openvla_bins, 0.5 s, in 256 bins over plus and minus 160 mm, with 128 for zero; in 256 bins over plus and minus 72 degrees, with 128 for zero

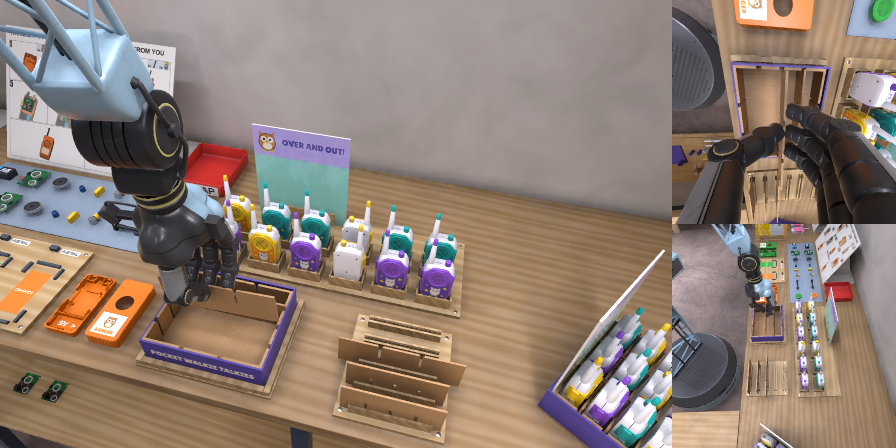R -195 87 687, 7 67 74, 25 -73 64, 0, tips 0 -11 175, 30 9 178, 0 9 178, -30 9 178. Camera 650, 3 -74 -67

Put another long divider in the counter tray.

126 134 134 128 128 128 0 128 128 128 128 128 128 128 128 128 128 128 128
